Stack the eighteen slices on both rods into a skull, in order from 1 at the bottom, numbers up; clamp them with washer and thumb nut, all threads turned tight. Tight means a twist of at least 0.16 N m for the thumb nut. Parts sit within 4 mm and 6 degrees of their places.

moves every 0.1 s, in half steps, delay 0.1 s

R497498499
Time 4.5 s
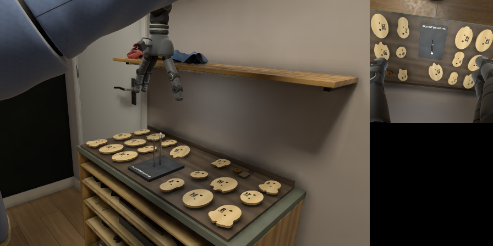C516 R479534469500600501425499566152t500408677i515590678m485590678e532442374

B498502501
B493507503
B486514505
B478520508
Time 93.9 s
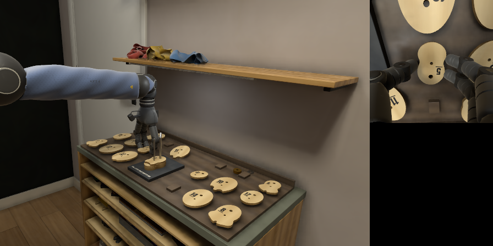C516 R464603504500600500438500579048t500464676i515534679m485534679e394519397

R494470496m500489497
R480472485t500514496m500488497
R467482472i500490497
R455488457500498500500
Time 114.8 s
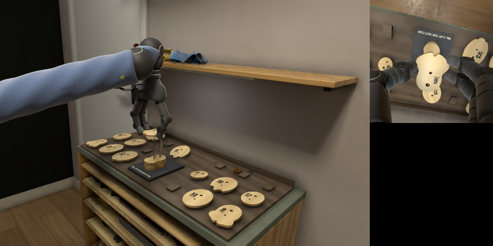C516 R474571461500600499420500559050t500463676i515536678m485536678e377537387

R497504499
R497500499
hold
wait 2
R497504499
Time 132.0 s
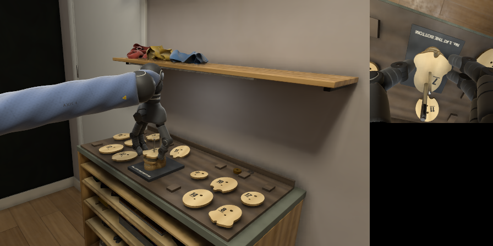C516 R474591461500600500415500552058t500459676i515539678m485540678e380540379

hold
R497498499
hold
hold
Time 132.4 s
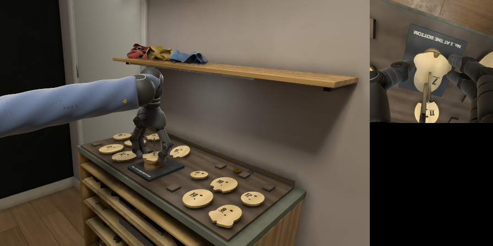C516 R474593461500600500415500552058t500459676i515539678m485540678e380541378

Rt500511498i500492499m500491499
Rt500504500i500497500m500497500
Rt500499500i500501500m500501500
Rt500498500i500502500m500502500
Rt500497500i500503500m500503500
Rt500496500i500504500m500504500
Rt500492500i500509500m500508500
Ri500507500m500506500
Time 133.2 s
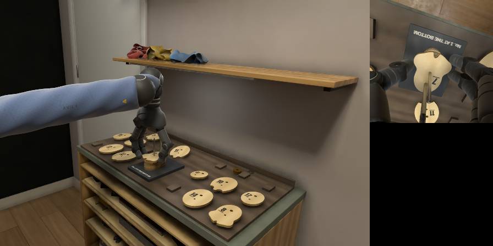C516 R474593461500600500415500552065t500455677i515542678m485543678e380541378

hold
hold
R497492499
R497478499
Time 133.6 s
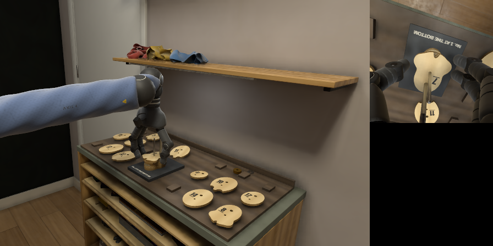C516 R474593461500600500415500552078t500449677i515549678m485549678e380541378

R497460499
R496436500
R496418500
R497414499
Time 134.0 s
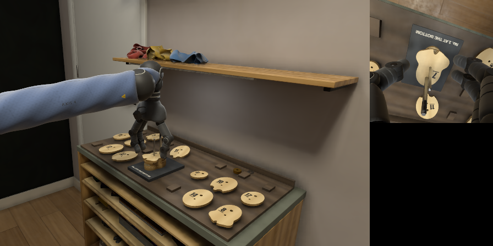C516 R474586461500600501415499552078t500449677i515549678m485549678e378540381

R499420498
R506434493
R514452482
R530476466
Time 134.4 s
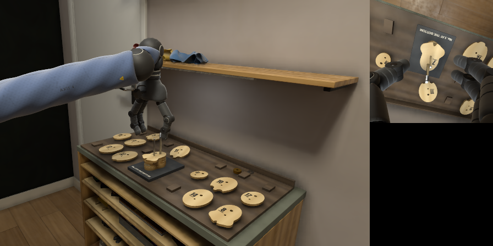C516 R474570460500600501415499552078t500449677i515549678m485549678e377536389

R547492451
R564504434497502499500
R569508427499504498500
R567514422500506500500
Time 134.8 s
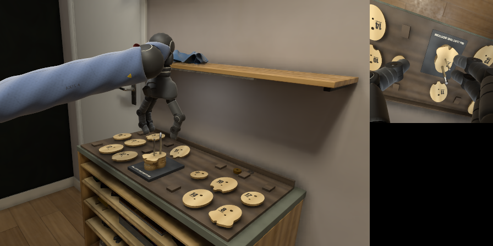C516 R484568451500600500415500553078t500449677i515549678m485549678e382535386

R564520421500506500500
R562530422499506498500
R558536421499506498500
R556538422499508498500
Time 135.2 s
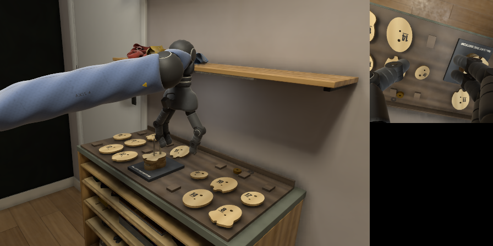C516 R499573434499600500417499556078t500449677i515549678m485549678e391536378

R555540421499508498500
R555540421499508498500
R555538421502506499500
R554538423502506499500
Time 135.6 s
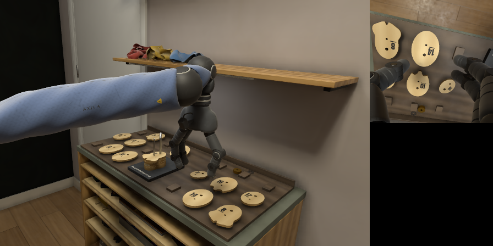C516 R511582417499600500421500561078t500449677i515549678m485549678e399537367

R553538426499508498500
R549534430499506498500
R541530438501506497500
R530526452501506497500
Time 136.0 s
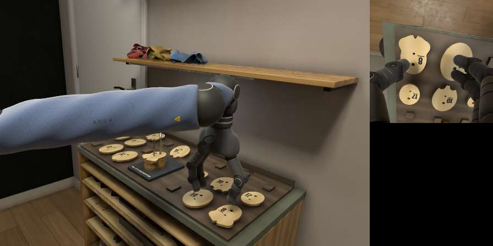C516 R523591401499600500424500564078t500449677i515549678m485549678e407535356

R521524466499504498500
R513518481
R503514492
hold
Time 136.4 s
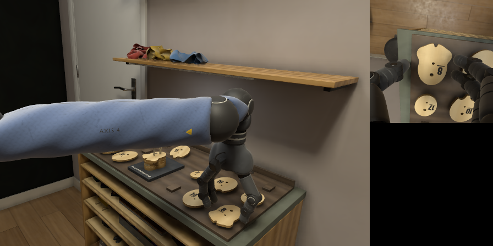C516 R529597394499600499425500567078t500449677i515549678m485549678e412534349

R497498499502502499500
hold
hold
R496496500
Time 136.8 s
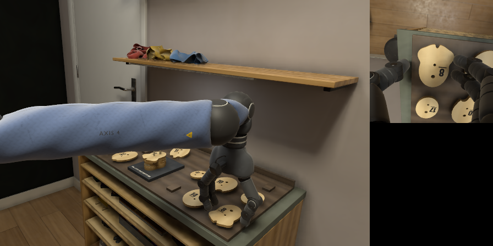C516 R529598393500600500426500567078t500449677i515549678m485549678e412535348

hold
hold
R496494500
hold
hold
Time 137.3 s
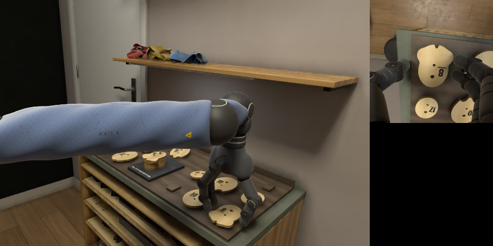C516 R529598393500600500426500567078t500449677i515549678m485549678e411535348

hold
R490498498
R483502497500502500500
R486506498
R493510499499502498500
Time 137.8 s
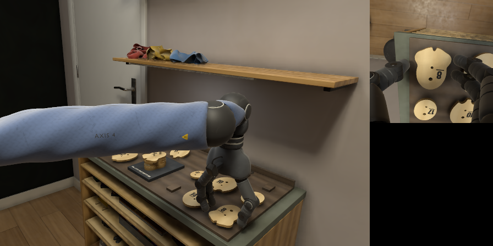C516 R527599393500600500427500568078t500449677i515549678m485549678e410536348

R496510500
R497508499
R497502499
hold
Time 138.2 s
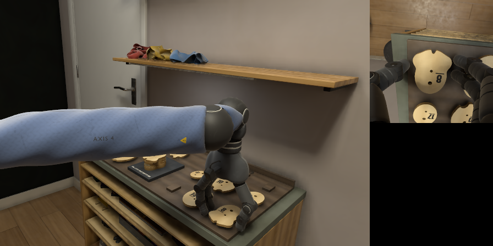C516 R527602393500600500427501568078t500449677i515549678m485549678e409537347

hold
R497494499500500500500
Rt500504500i500496500m500496500
Rt500505500i500495500m500495500
R498496501t500505500m500495500
Rt500505500i500495500m500495500
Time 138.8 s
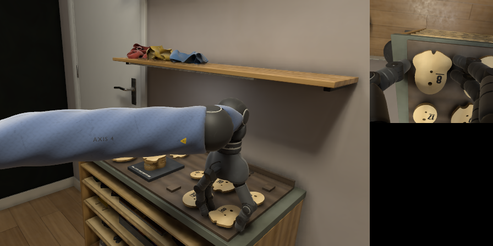C516 R527602393500600500427500568073t500451677i515547678m485547678e409537347

Rt500505500i500495500m500495500
Rt500505500i500495500m500495500
Rt500500499i500500499m500495500
Rt500503499i500497499m500498499
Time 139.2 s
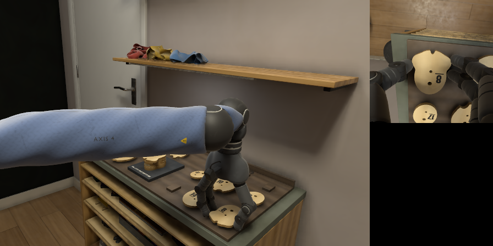C516 R527602393500600500427500568065t500455677i515543678m485542678e410537347

Rt500509498i500493499m500495499
Rt500515498i500489499m500492499
Rt500516498m500490499
Ri500488498m500489498
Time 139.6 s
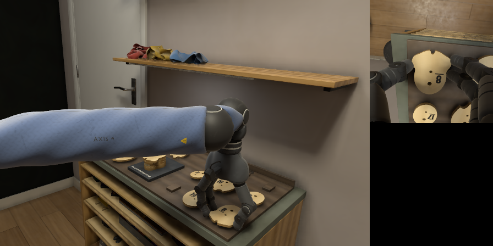C516 R527602393500600500427500568063t500457676i515543678m485541678e409537347

hold
Ri500487498
R497494499
hold
hold
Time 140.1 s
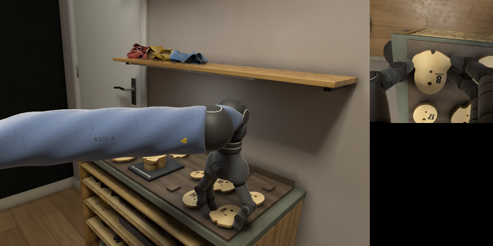C516 R527602393500600500427500568062t500457677i515543678m485541678e409537347

R497496499
hold
R497486499
R497468499
R490452511
R474444530
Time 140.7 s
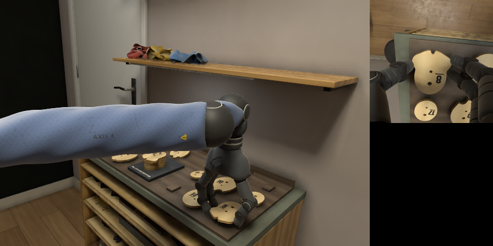C516 R527598393500600500427501568062t500457677i515543678m485541678e409537348

R457444554
R448446571
R440450584
R439450587
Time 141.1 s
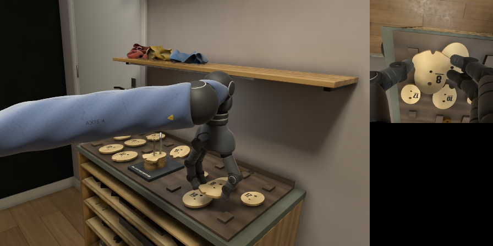C516 R518587405501600500427501568062t500457677i515543678m485541678e403538357

R440452584
R439450582
R438450583
R438452583
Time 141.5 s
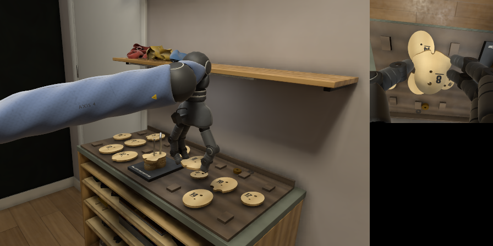C516 R508579421501600499427501568062t500457677i515543678m485541678e396538369

R439456582
R437458581501498502500
R435466577
R432478572
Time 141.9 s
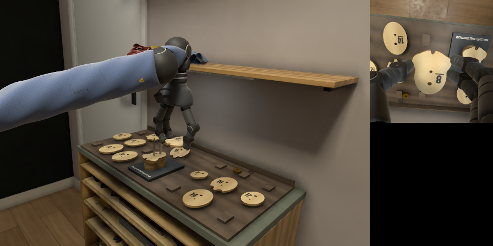C516 R493569441500600500427501568062t500457677i515543678m485541678e389536379

R434486567
R434492562
R442496554
R450500544
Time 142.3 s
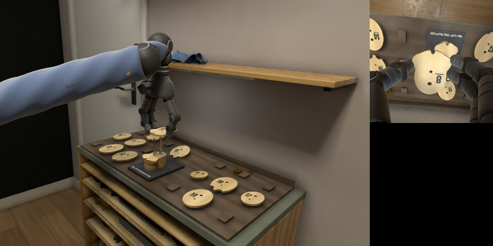C516 R481567454500600499427501568062t500457677i515542678m485541678e382536385

R465502530
R481510516
R492510506
R496504500
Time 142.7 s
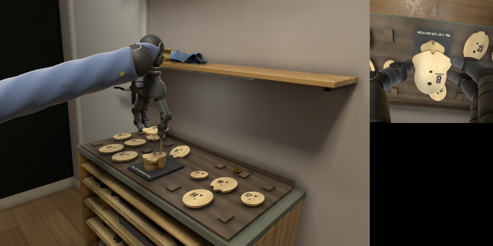C516 R474569461500600499427501568062t500457677i515542678m485541678e378537386

hold
hold
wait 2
R497500499
R497504499
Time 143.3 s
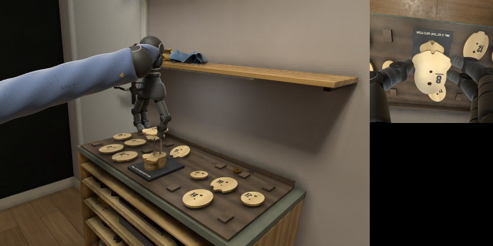C516 R474570461500600499427500568062t500457677i515542678m485541678e378537386

R497506499
R496506500
R496504500
hold
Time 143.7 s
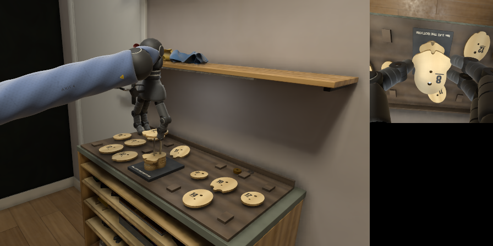C516 R474571461500600499427500568062t500457677i515542678m485541678e378538386

hold
hold
R497492499
R497486499
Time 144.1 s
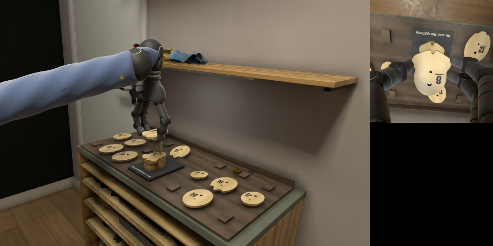C516 R474572462500600499427500568062t500457677i515542678m485541678e378538385

R497486499
R497488499
hold
hold
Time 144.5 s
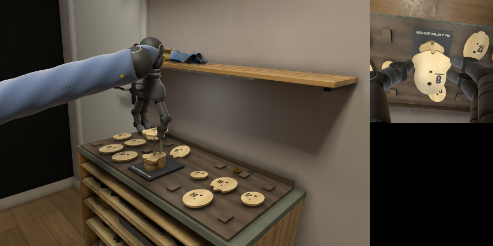C516 R474570462500600500427500568062t500457677i515542678m485541678e378537386

hold
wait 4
R498500501
R498506501
R497506499
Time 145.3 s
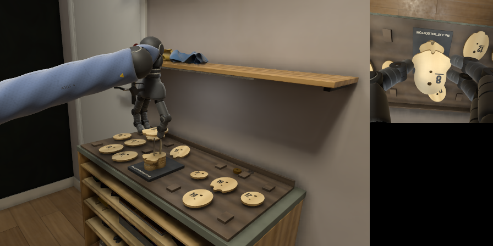C516 R474570462500600499427500568062t500457677i515542678m485541678e378537386

R496506497
hold
hold
hold
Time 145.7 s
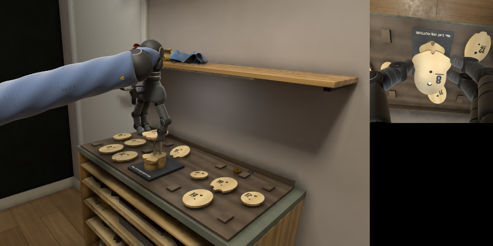C516 R474572461500600499427500568062t500457677i515542678m485541678e378538385

R498506501
R498514501
R497520499
R497522499
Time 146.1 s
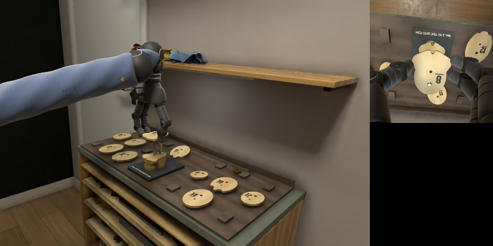C516 R474574462500600499427500568062t500457677i515542678m485541678e379538385

R497536499
R497548499
R496552497502500499500
R497548499
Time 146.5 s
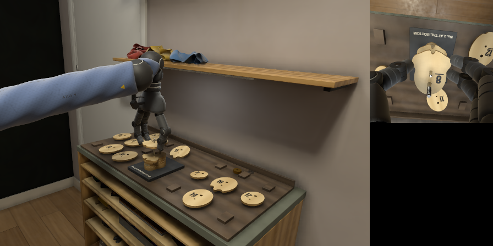C516 R474581462500600499427501568062t500457677i515542678m485541678e380539381

R497536499
R497520499
R497506499
hold
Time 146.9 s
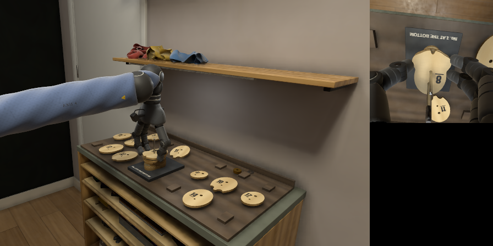C516 R474591462500600500427500568062t500457677i515542678m485541678e381541378

hold
Rt500511498i500491499m500492499
Rt500504500i500497500m500497500
Rt500499500i500501500m500501500
Rt500498500i500502500m500502500
Rt500497500i500503500m500503500
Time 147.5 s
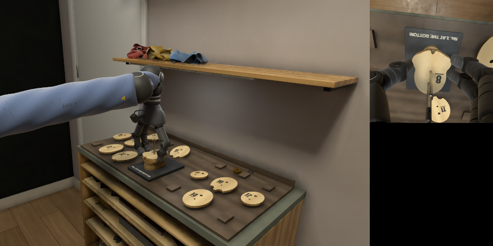C516 R474591462500600500427500568064t500456677i515543678m485541678e381541378

Rt500496500i500504500m500504500
Rt500494500i500506500m500507500
hold
hold
